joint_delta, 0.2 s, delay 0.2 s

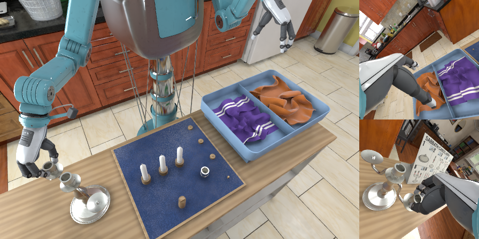R joints -14 21 48 102 12 -71 24, 246 -635 183, 0 0 -100, 47 -88 0, 25, tips 17 26 124, 25 66 125, 5 65 125. L joints 30 1 -21 123 -3 -114 20, 448 126 372, 0 0 -100, -100 0 0, 96, tips 15 12 123, 21 -106 124, 4 -106 125. Torso joints 480. Base. Camera 702 -559 713, -46 46 -75, 69 72 2

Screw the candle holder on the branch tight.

R500500500499500501500512t500494500i499506500m501508500 B500500500
